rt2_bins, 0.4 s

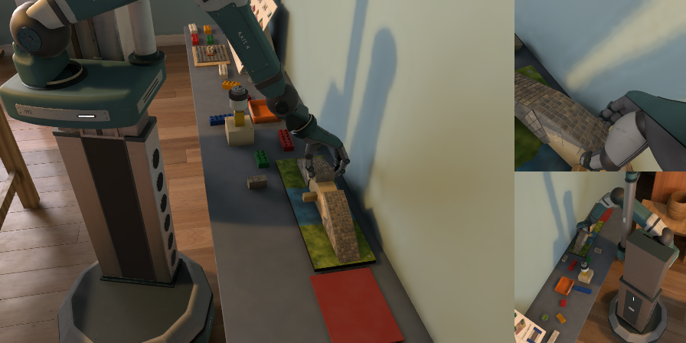R 21 629 893, 17 6 -98, -29 96 0, 47, tips 14 14 125, 21 76 126, 4 76 126. Base. Camera 887 553 1565, -78 -9 -62, -12 99 1

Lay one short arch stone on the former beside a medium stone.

0 128 128 128 128 128 128 69 129 120 128 128 138 128 128 138 128 128 128 128
